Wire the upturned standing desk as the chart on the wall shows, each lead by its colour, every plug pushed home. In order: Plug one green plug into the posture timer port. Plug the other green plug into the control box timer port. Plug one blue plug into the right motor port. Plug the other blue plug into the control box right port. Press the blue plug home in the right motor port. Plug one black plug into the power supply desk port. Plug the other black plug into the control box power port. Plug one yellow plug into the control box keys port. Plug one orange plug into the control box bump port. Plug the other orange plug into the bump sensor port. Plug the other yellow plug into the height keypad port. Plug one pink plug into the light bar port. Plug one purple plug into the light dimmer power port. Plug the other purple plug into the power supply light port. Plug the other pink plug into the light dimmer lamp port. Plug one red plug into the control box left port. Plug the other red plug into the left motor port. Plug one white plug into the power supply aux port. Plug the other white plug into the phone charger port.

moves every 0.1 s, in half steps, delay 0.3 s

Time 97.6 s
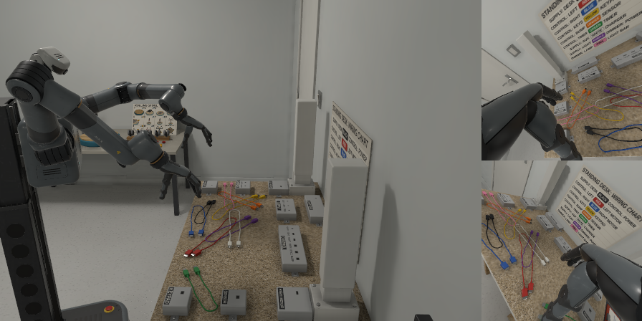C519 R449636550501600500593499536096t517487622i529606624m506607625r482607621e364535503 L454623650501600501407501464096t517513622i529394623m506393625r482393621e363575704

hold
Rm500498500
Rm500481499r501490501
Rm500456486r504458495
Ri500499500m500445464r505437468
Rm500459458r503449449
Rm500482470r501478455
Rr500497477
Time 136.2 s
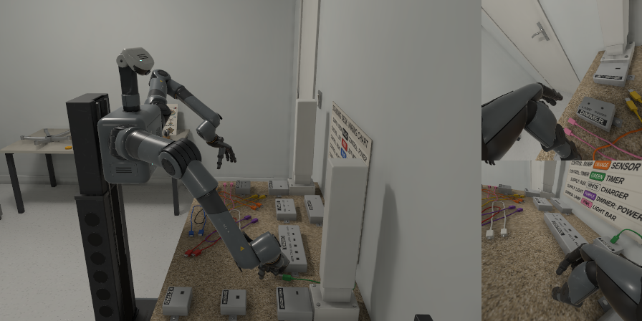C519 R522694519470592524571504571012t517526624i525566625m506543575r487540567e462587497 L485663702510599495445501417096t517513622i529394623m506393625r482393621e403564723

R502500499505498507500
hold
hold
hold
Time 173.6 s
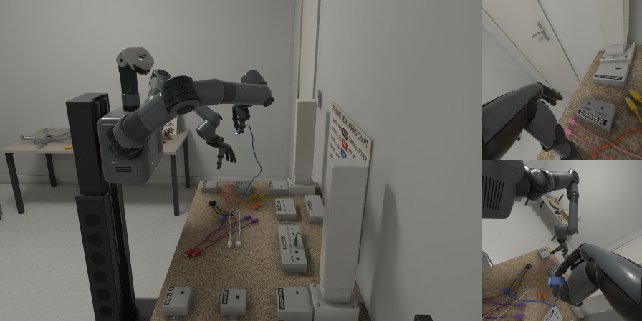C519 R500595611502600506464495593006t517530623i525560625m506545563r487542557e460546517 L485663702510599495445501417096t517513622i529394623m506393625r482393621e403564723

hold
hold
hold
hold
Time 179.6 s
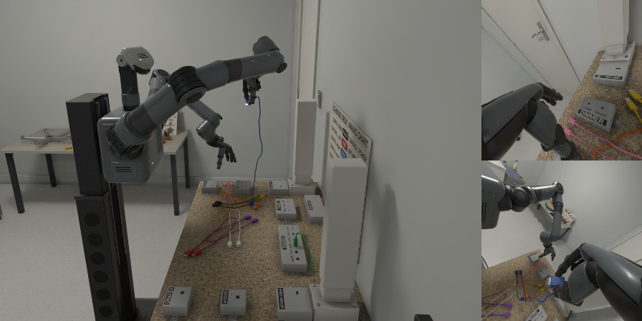C519 R510567616502600506464495593006t517530623i525560625m506545563r486543556e463541532 L485663702510599495445501417096t517513622i529394623m506393625r482393621e403564723

R470498516502534499500t504518494i498483493
R475498512502534499500t505521492i499480491
R480500510500536500500t505525491i498477489
R481500512500536500500t505528489i498474487
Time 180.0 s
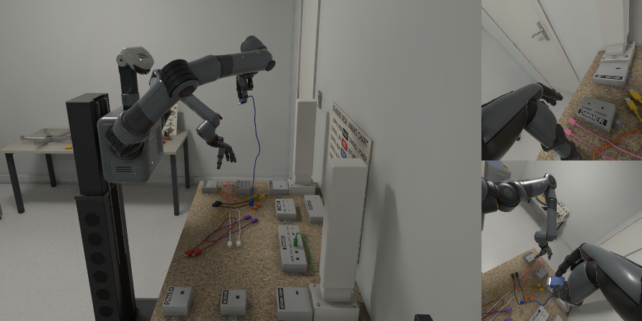C519 R503567621504600505479496598006t517530623i525560625m506545563r486543556e458537529 L485663702510599495445501417096t517513622i529394623m506393625r482393621e403564723

R479500512500534500500t506531487i498471484
R475500514500534500500t507529488i498472486
R472500515502534499500t507522492i498479490m500500499r500500499
R467500519502532499500t507516495i499485494
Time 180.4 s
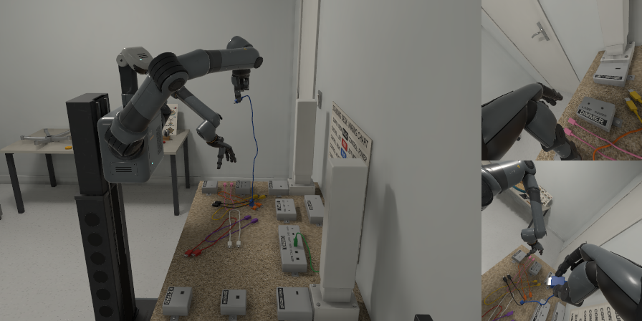C519 R499567623505600504502496600005t516530623i525559625m506545563r486543556e451532526 L485663702510599495445501417096t517513622i529394623m506393625r482393621e403564723

R466500522500522500500t506519494i498482492
R466498524500512500500t505518495i498483493
R478498515t504515495i499485494m500500501
hold
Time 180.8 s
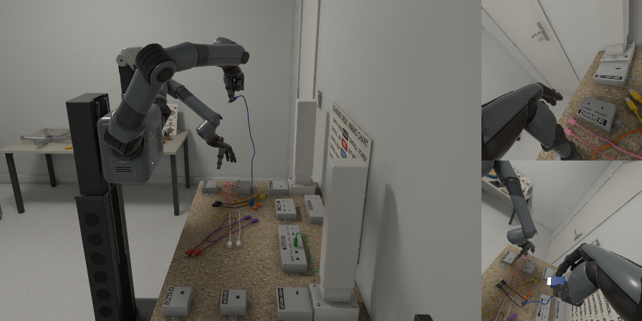C519 R492568628506600504529495596006t517530623i525560625m506545562r486543556e443526526 L485663702510599495445501417096t517513622i529394623m506393625r482393621e403564723

Rr500500501
hold
R500500500
hold
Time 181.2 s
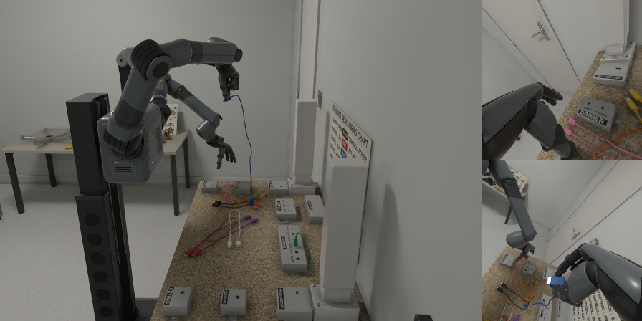C519 R488567631506600503532495595006t517530623i525560625m506545563r486543556e439523528 L485663702510599495445501417096t517513622i529394623m506393625r482393621e403564723

hold
hold
hold
hold
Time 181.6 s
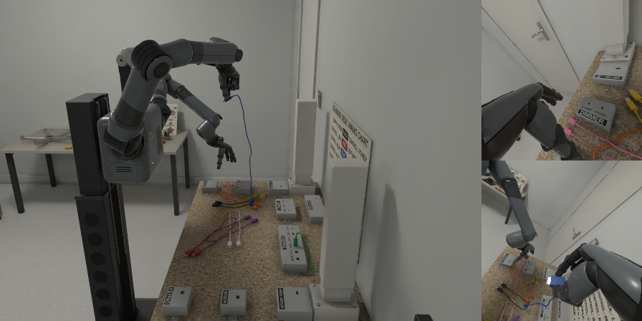C519 R488567631506600503532495595006t517530623i525560625m506545563r486543556e440523528 L485663702510599495445501417096t517513622i529394623m506393625r482393621e403564723

hold
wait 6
R492500495500494500500
R484500491500486500500
R484502491500476500500
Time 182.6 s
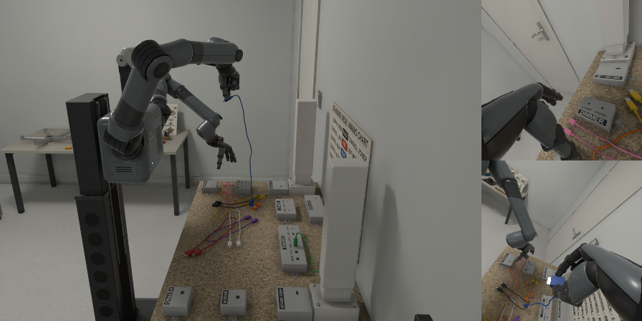C519 R488567631506600503532495595006t517530623i525560625m506545563r486543556e440523528 L485663702510599495445501417096t517513622i529394623m506393625r482393621e403564723

R488502492500468500500
R492500497500464500500
R493502498498464501500
R493502498498464501500
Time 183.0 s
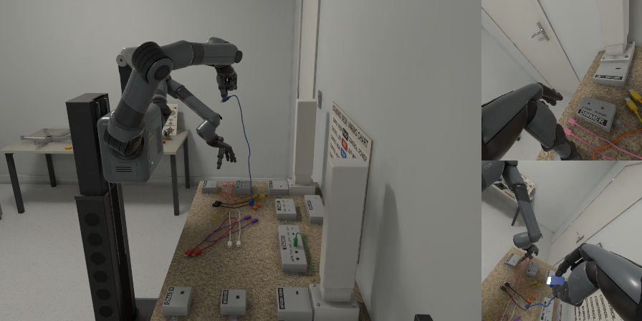C519 R486568629506600504522495597006t517530623i525560625m506545563r486543557e441525525 L485663702510599495445501417096t517513622i529394623m506393625r482393621e403564723

R492502497501464502500
R494502496501466502500e524516506
R495500498500466500500
R495500498500464500500
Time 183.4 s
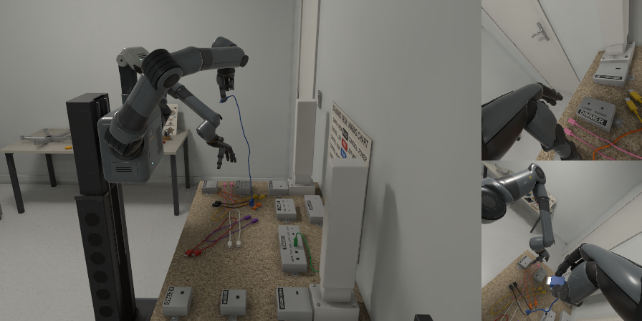C519 R484568628505600505495496600006t517530623i525560625m506545563r486543557e448530524 L485663702510599495445501417096t517513622i529394623m506393625r482393621e403564723

R495500498500464500500
R496500500500466500500
R495500498500466500500
R493500498498464501500
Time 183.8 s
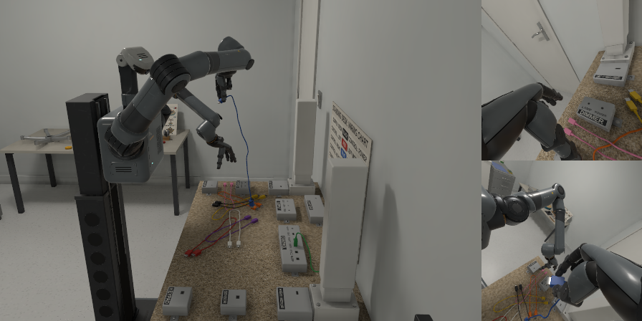C519 R483568627503600506469495595006t517530623i525560625m506545563r486543557e453533526 L485663702510599495445501417096t517513622i529394623m506393625r482393621e403564723

R493500498498464501500
R493500498500466500500
R495502498500466500500
R495500498500466500500
